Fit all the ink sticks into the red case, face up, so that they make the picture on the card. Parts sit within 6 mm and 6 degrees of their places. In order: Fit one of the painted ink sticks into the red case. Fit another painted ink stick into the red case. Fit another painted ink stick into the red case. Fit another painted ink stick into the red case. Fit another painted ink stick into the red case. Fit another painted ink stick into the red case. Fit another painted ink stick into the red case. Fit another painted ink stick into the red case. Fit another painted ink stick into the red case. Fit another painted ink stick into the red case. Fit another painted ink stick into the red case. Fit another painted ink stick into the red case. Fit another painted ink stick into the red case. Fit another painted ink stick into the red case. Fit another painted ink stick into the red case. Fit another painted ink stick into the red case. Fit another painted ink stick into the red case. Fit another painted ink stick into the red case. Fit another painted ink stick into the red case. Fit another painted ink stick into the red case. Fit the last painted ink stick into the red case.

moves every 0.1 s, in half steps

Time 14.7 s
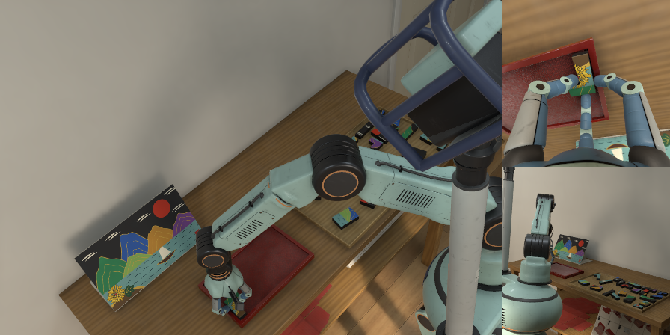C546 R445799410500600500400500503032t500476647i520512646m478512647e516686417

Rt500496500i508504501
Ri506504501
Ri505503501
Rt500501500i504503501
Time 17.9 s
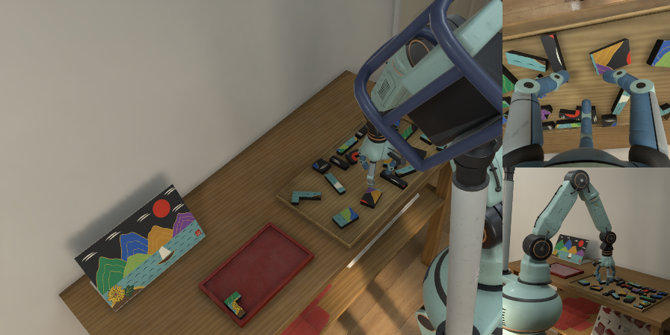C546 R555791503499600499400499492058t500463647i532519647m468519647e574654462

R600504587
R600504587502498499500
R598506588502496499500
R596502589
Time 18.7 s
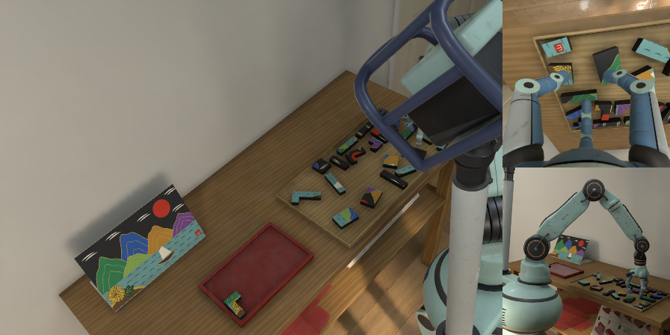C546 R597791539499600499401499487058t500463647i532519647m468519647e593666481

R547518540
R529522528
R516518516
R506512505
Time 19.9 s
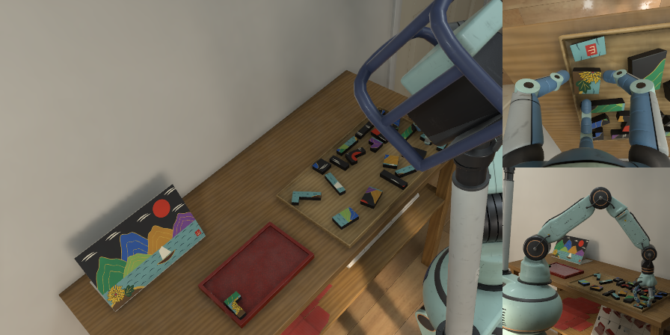C546 R606799548500600500401500486058t500463647i532519647m468519647e597673488

R493502493
R491502491
R490502490t500502499
R489502488t500504499
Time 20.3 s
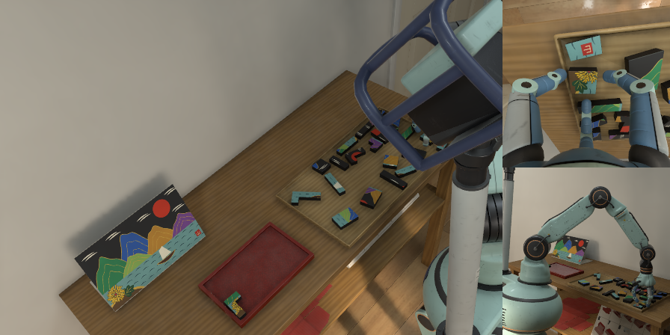C546 R604800546500600501401500486061t500458647i532519647m468519647e596673487

R489502488t500506499
R491508491t500508498
R495512493t500509498
R497512495t500510498
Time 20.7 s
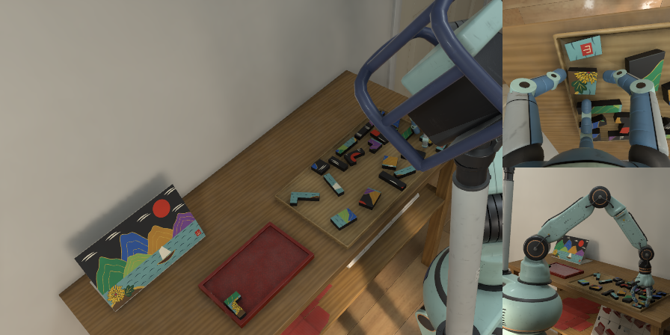C546 R604800545501600501401501486062t500458647i532519647m468519647e595672487

R494512495t500511498
R494512495497502502500
Rt500512498
Rt500513498
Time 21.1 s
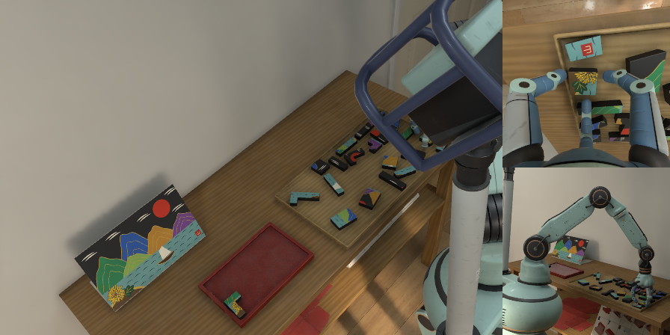C546 R604800545502600501401502486061t500458646i532519647m468519647e595673487

Rt500514498
R494508495
R497504495t500515498
R500496497t500515498
R500486497t500513498
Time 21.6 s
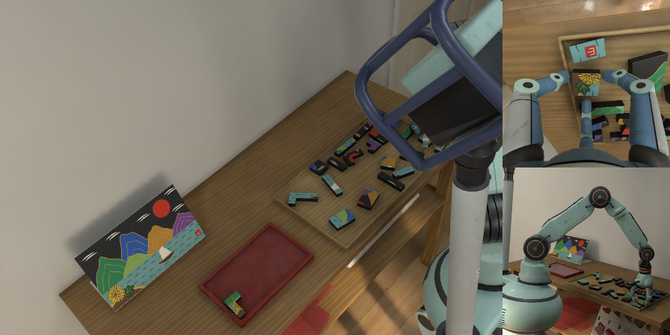C546 R604800545501600500401501486057t500465646i532519647m468519647e595672487

R499478498
R499480498t500498500
R500490500t500491502
Rt500490502
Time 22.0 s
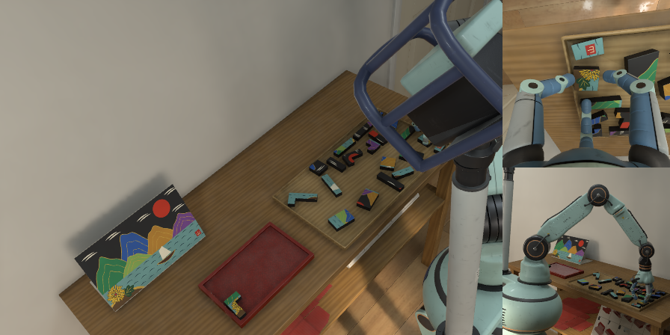C546 R604796545500600500401500487054t500470645i532519647m468519647e595670485

Rt500493501
hold
hold
hold
R500500503500502500500
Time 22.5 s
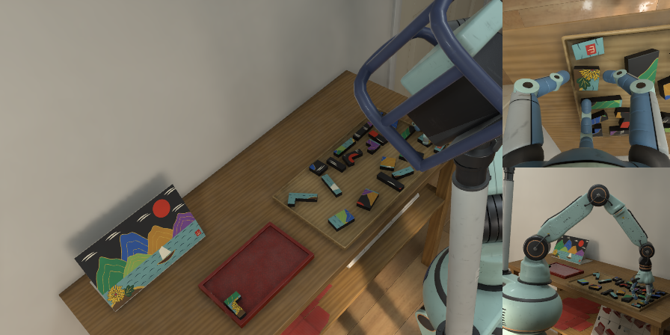C546 R604796545500600500401500487058t500463646i532519647m468519647e596670485

hold
hold
hold
R500508500
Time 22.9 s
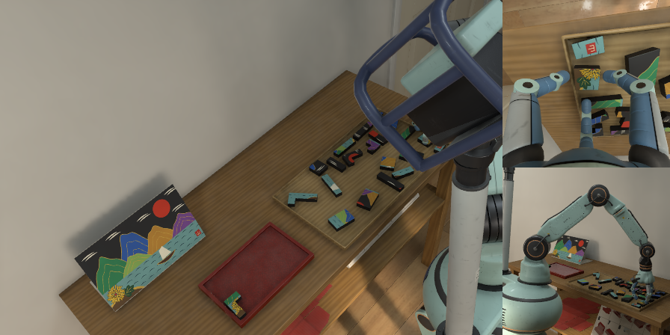C546 R604796545500600500401500488058t500463646i532519647m468519647e595671486

R500514500500502500500
R500514500
R498510501
R494506495
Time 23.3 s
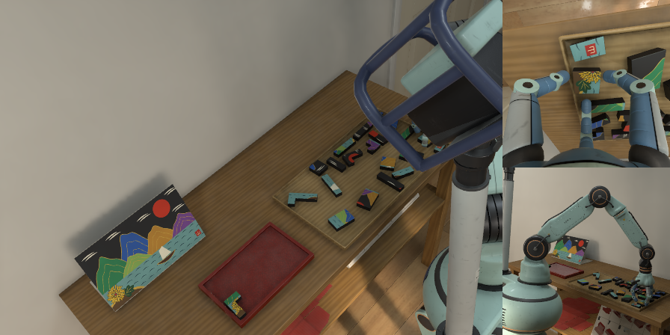C546 R604799545500600500401500488058t500463646i532519647m468519647e595672487

R490502490
R486500488
R488500489
R493508493
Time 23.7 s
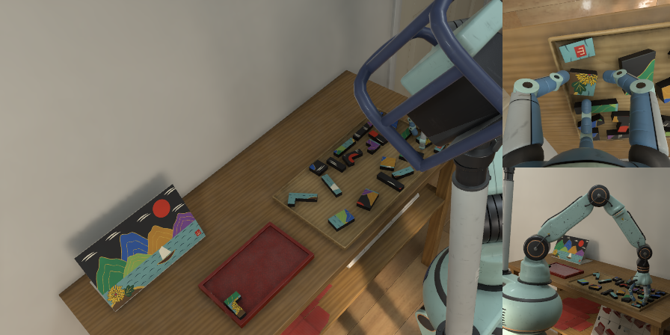C546 R601799543500600500401500488058t500463646i532519647m468519647e594671486

R498514497
R500512500
hold
hold
Rt500504500i495497499m505497499
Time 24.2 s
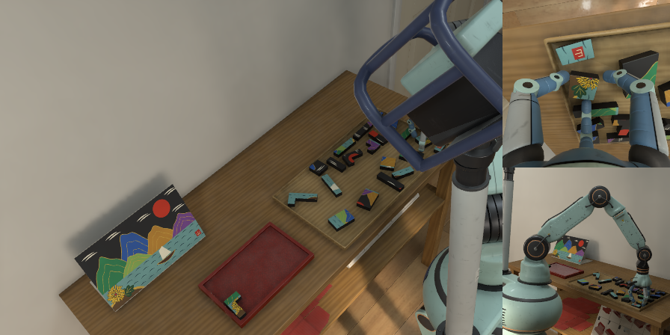C546 R601801543500600500401500488058t500463646i532519647m468519647e594672487

Rm505497499
Rt500505500i495497500m504497500
Rt500505500i496497500m504498500
Rt500499500i501500500m503498500
Rt500501500i498498499m501499500
Rt500504499i495497498m504498499
Rm503498499
hold
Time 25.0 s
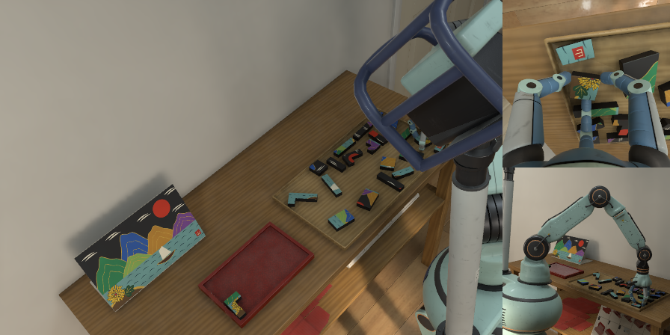C546 R601801543500600500401500488049t500467647i528516647m473516647e594672487

hold
R500488500i495496499
R496472498
R484454487
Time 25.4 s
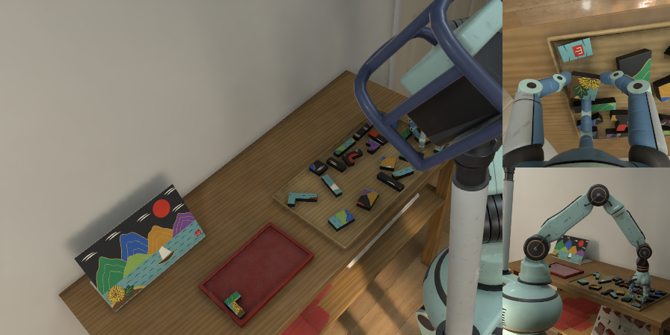C546 R600797542500600500401500488048t500467647i527516647m473516647e594670485

R465444471500504500500
R437458444500510500500
R413480421500516500500
R406494414498522501500
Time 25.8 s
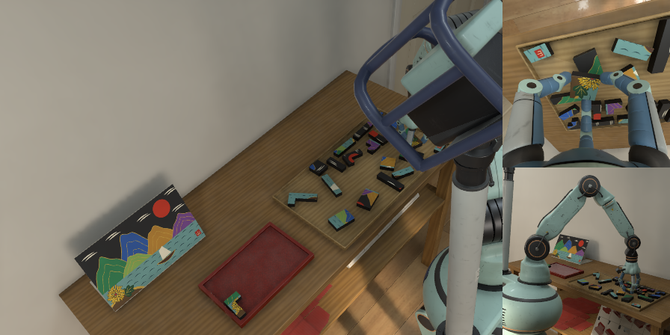C546 R585790529500600501400500498048t500467647i527516647m473516647e587660475

R406498414498526501500
R404500416498528501500
R400500413498528501500
R399500412498528501500
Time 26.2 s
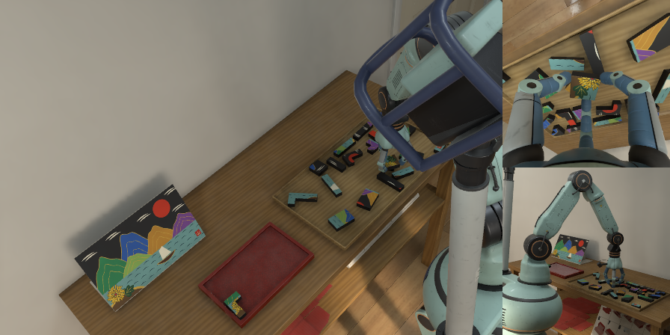C546 R564790510500600501402500519048t500467647i527516647m473516647e578655464

R399498412498528501500
R401498411498530501500
R404498411498530501500
R402498412500528503500
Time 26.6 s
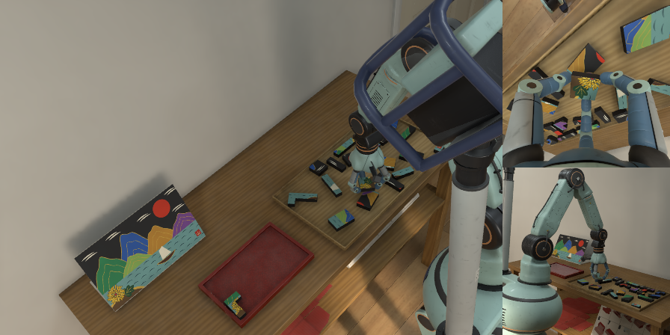C546 R543789490501600501408500540048t500467647i527516647m473516647e569652454

R403498414500528503500
R402500412498528501500i497496499m503498499
R402502412497528502500
R402502415497528502500
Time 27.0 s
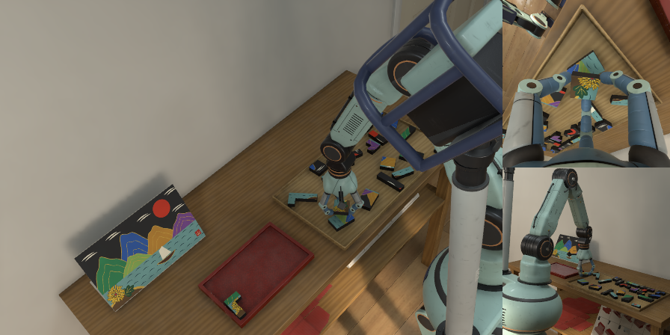C546 R525789473501600501417500556048t500467647i528516647m473515646e560652446

R402502415498528501500
R402504412498530501500
R403506414500528503500
R402504415500528503500
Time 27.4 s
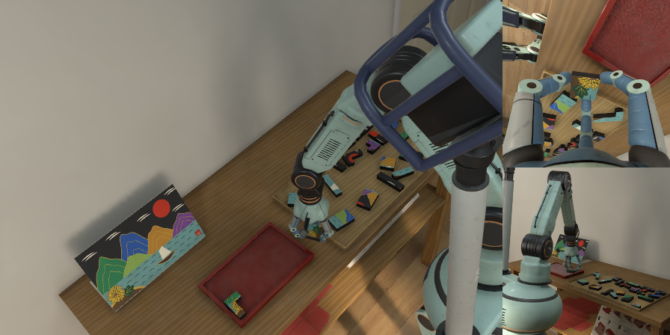C546 R501790452501600501433499574048t500467647i528516647m473515646e550655439

R403500414498528501500
R404498411498528501500
R403498409498528501500
R402500412498528501500
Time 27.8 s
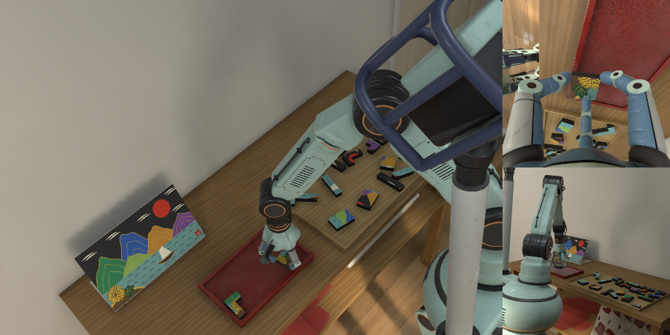C546 R481789432501600501451500587048t500467647i528516647m473515646e539661430

R407504419500524503500
R415506428500516503500
R428508438497510502500
R444512454497506502500
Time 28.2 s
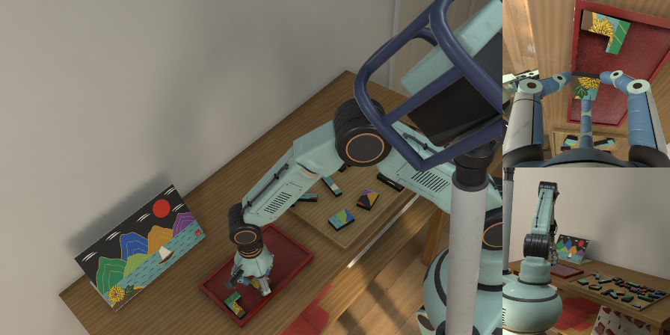C546 R465790419501600500460500592048t500467647i528516647m473515646e529669422

R459516465
R473516479
R485514489
R495510496
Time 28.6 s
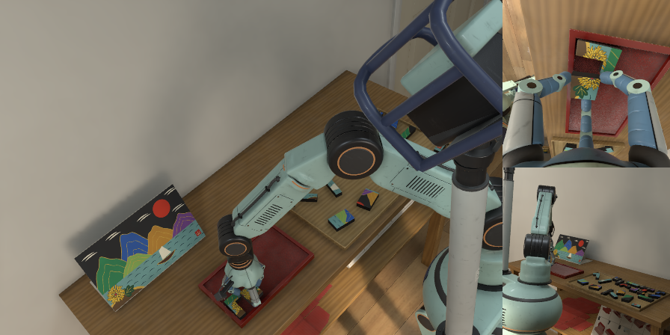C546 R459794413500600500461500592048t500467647i528516647m473515646e524674419

hold
hold
R500498500
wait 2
R500504500500502500500
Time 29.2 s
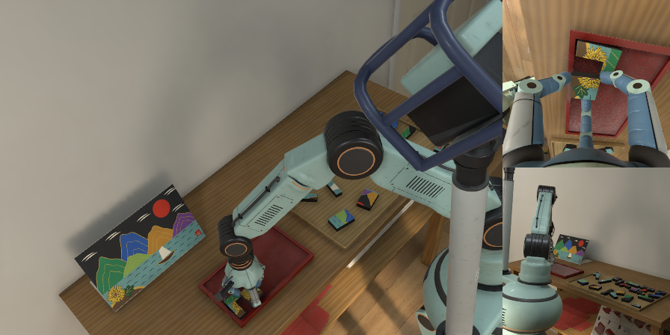C546 R459794413500600500461500592048t500467647i528516647m473515646e524674419

R500508500
R500510500500502500500
R500512500
R500510500
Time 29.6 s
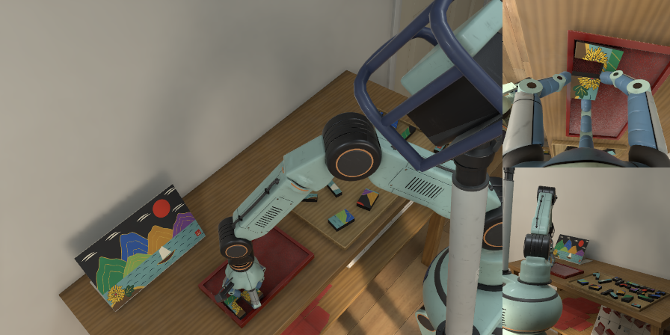C546 R459796413500600500463500593048t500467647i528516647m473515646e523676419

R498504501
hold
hold
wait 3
R502502499
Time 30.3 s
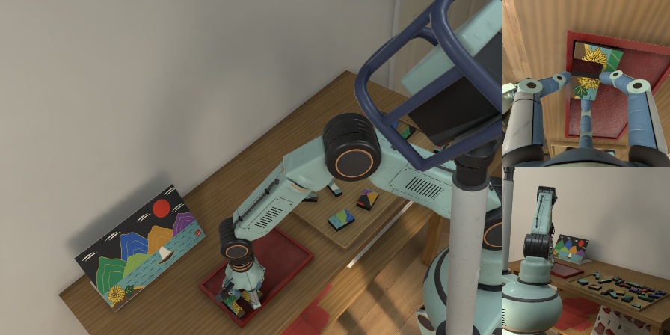C546 R458796413499600500463500593048t500467647i527515646m473515646e523676419

R503502498
hold
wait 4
R500502500
R500502503
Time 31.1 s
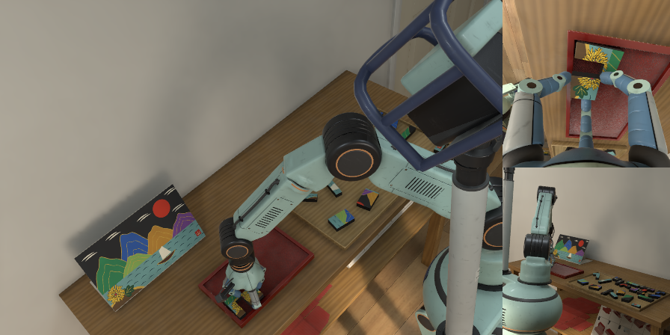C546 R459796413499600500463500593048t500467647i528516647m473515646e523675419

hold
hold
Rm501498499
hold
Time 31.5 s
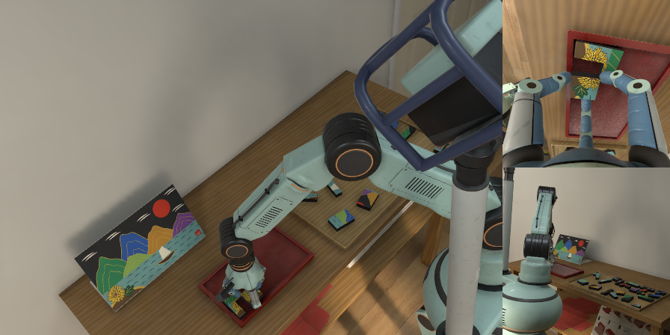C546 R459796413500600500463500593048t500467647i528515647m474515646e523675419

hold
R500492500
R499484498
R490484490
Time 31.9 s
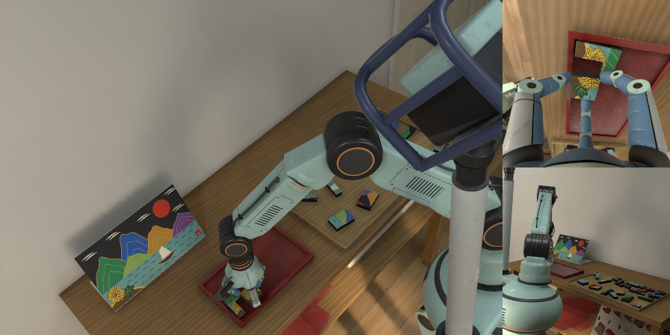C546 R458794413500600500463500593048t500467647i528516647m473515646e524675419

R486490483502502499500
R487496485
R490500490
hold
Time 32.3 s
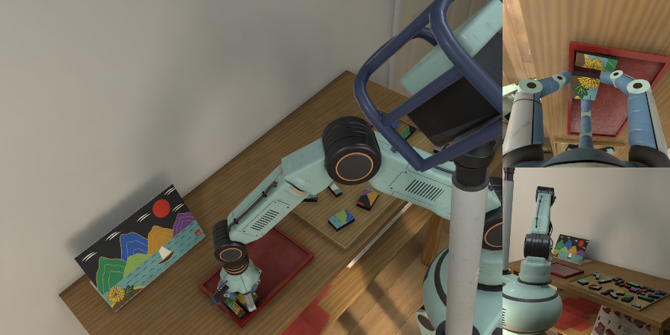C546 R456794410500600501464500593048t500467647i528516647m473515646e523676417

R499500498
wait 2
R500504500498500501500
R500508500497498502500
R501512502
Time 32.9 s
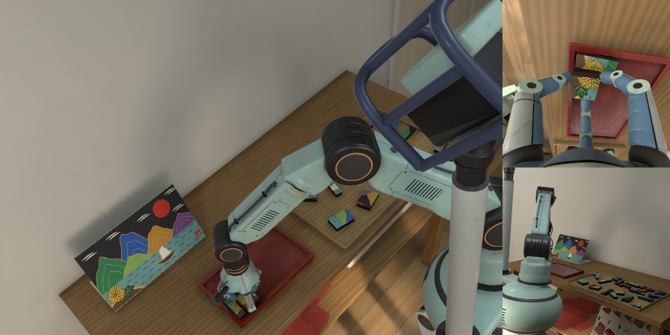C546 R456795410499600499463500593048t500467647i528516647m473515646e523676418

R498514501
R497508500
R493502497
R493500497
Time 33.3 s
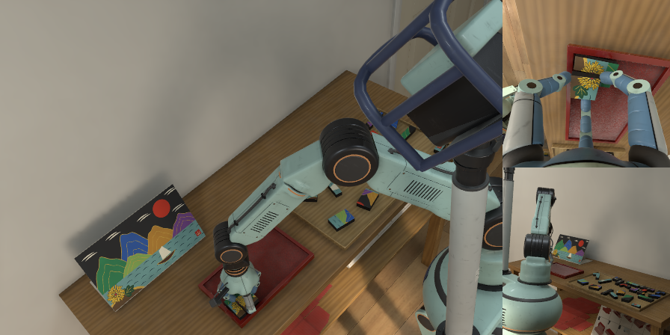C546 R455796410499600499463501593048t500467647i528516647m473515646e522678417

R493500497
hold
R498502497
hold
hold
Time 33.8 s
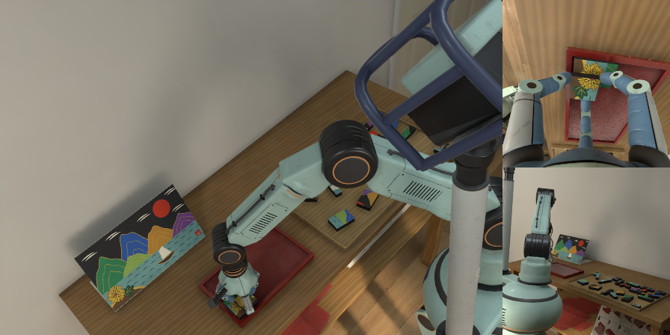C546 R454796409499600499463501593048t500467647i527516647m472515646e521678417

R497502500m503499500
hold
hold
R500500500
hold
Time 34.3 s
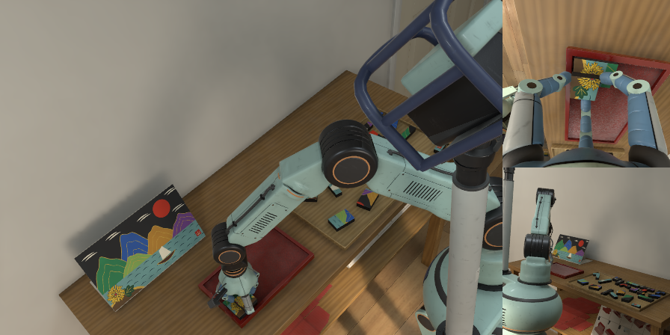C546 R454796410499600499463501593048t500467647i527516647m473515647e521678417

hold
hold
R500500500
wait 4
Rt500502500i499498500m502500500
Rt500499500i501500500m499500500
Rt500497500i502501500m498501500
Rt500495500i504502500m496502500
Rt500494500i506503500m494504500
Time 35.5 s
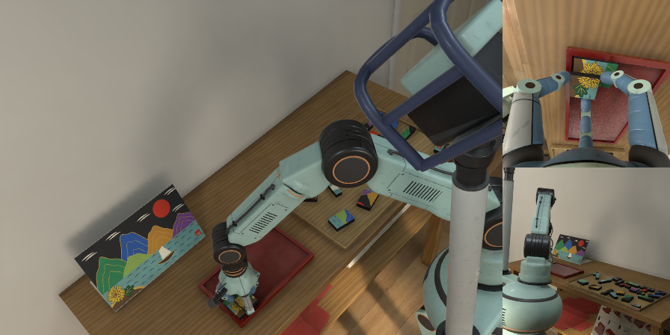C546 R454796410499600499463501593053t500464647i529517647m471516647e521678417

Rt500497500
Rm497502500
hold
hold
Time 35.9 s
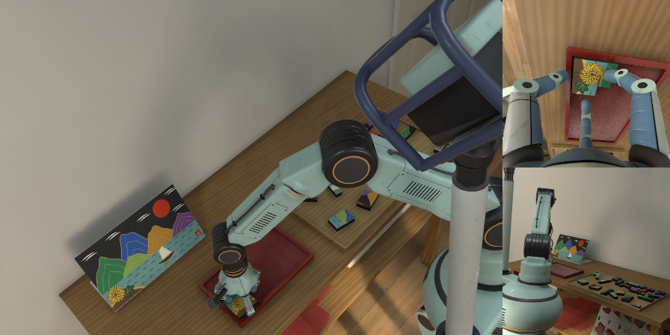C546 R454796410499600499463501593062t500461647i533519647m466519647e521678417

R500488500
R505478504
R529476524500502500500
R556478549500506500500
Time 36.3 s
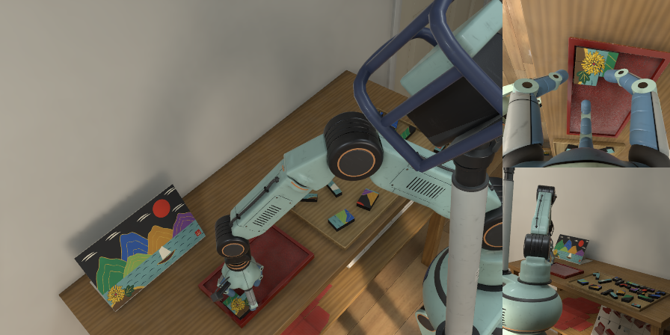C546 R457793412499600499463500593062t500461647i534520647m466519647e524674419

R579484567500514500500
R591492578499522498500
R596498584499530498500
R596500584500534497500
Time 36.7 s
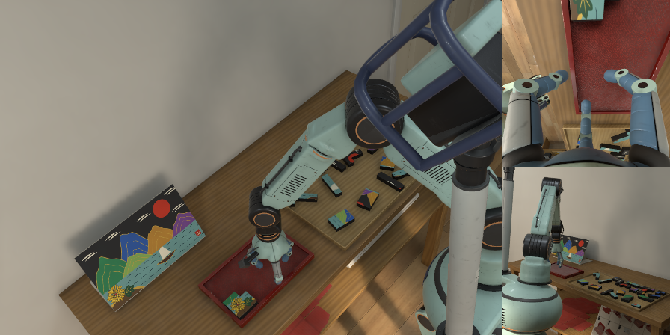C546 R476791428499600498478501598062t500461647i534520647m466519647e535664428

R597502583502536499500
R597502583502536499500
R596498584500536497500
R592496587500536497500
